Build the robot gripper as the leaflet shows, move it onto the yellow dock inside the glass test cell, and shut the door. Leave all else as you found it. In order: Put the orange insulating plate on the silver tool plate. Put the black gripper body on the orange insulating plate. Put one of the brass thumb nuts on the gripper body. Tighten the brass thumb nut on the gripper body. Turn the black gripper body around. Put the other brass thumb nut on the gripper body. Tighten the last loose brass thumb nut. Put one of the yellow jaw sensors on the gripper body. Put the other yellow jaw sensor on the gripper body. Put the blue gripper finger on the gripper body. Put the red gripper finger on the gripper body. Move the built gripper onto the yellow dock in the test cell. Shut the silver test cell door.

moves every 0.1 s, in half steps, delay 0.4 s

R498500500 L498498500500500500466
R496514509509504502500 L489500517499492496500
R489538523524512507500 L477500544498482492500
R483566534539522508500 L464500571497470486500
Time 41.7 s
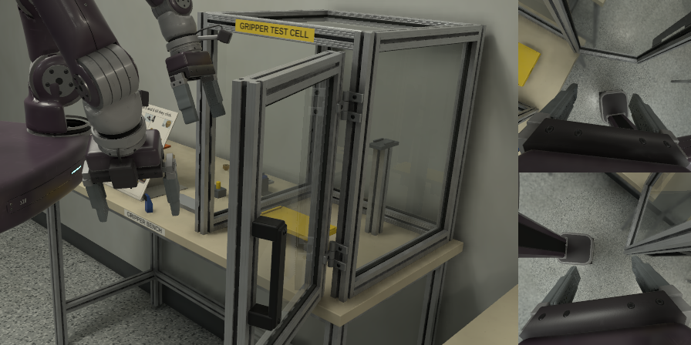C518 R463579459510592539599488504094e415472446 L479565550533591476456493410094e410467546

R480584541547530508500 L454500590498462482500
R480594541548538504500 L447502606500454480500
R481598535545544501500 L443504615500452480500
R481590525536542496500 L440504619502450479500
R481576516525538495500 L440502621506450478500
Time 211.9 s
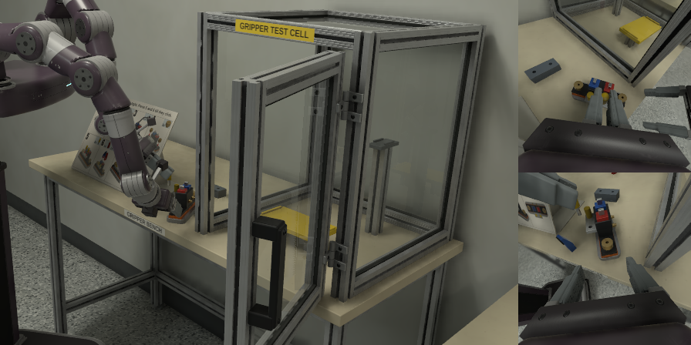C518 R443657649519562576597500476076e406557612 L443642677578561491488501401013e386539691

hold
L504502501500500502500
L512504499
L514506499502500502500
L512508499502500502500
L508508500500500502500
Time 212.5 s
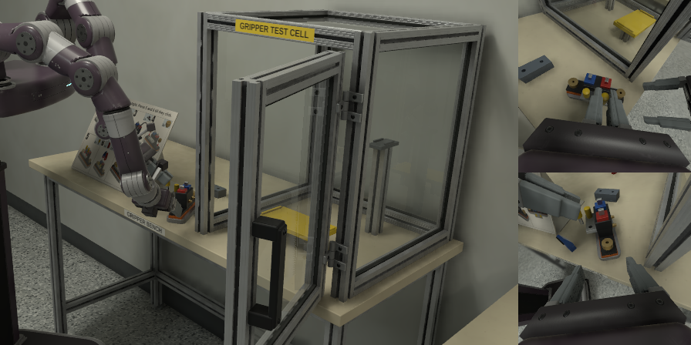C518 R443657649519562576597500476076e406557612 L442644676578562488485500401013e387541692

L504506499
hold
hold
L498500502
L498502502
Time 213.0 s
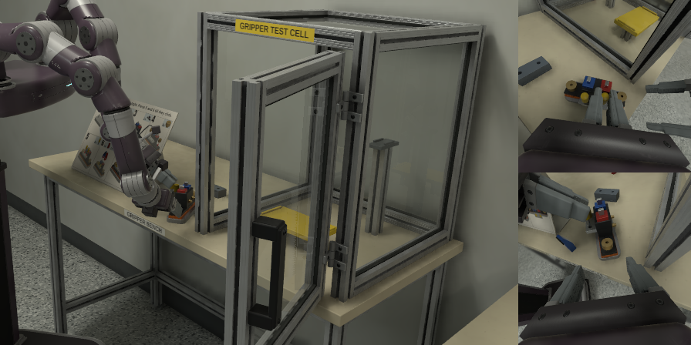C518 R443657649519562576597500476076e406557612 L446646676577563489485500401013e389542692

L498506502
L498508500
L498510500
L498512500
L498512502
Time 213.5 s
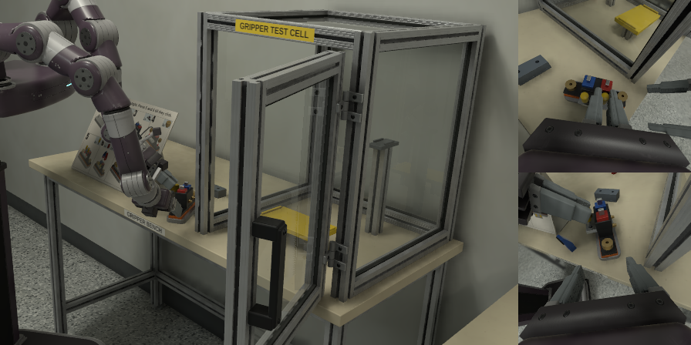C518 R443657649519562576597500476076e406557612 L446647676577563489485500401013e389543692

L498510502e493514506
hold
hold
hold
hold
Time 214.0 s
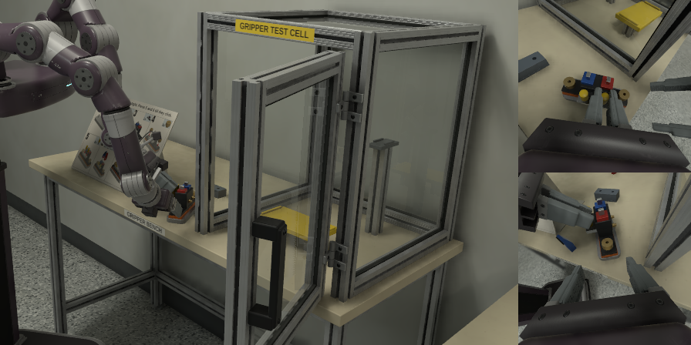C518 R443657649519562576597500476076e406557612 L446651676577563489485500401013e389547692

L498502500
L498504500
L498504500
L498508502
L498512502
L498514502
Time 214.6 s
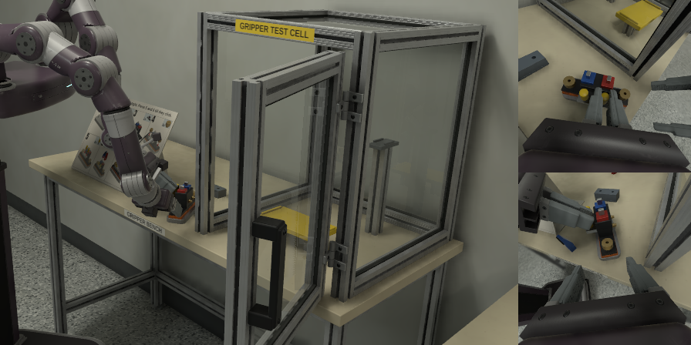C518 R443657649519562576597500476076e406557612 L446651676577563489485500401013e389548692

L498518502
L498518502
hold
hold
L498514502
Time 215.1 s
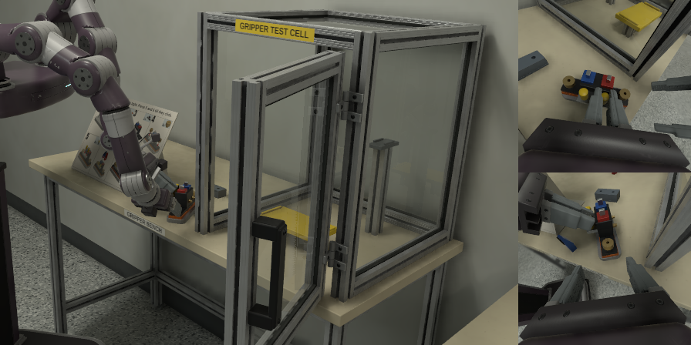C518 R443656649519562576597500476076e406557612 L446652676578562488485500401013e388549692

L498510502
L498504502
L498498502
L498494502
L498490502
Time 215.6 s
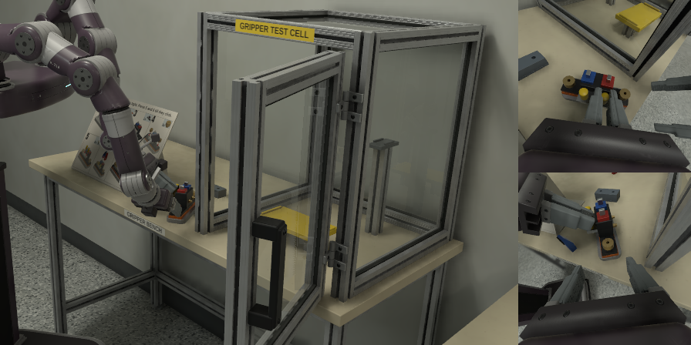C518 R443657649519562576597500476076e406557612 L446652676578562488485500401013e388549692

hold
hold
L498492500
hold
hold
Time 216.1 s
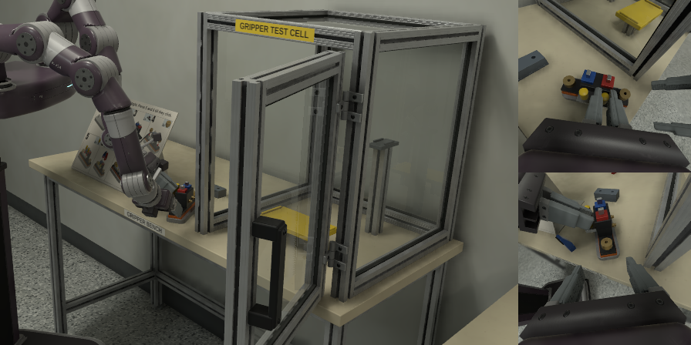C518 R444657649519562576597500476076e406557612 L446651676576564489485500401013e389547693

L498496500
L498498500
L496500501
L496502501500500498510
hold
hold
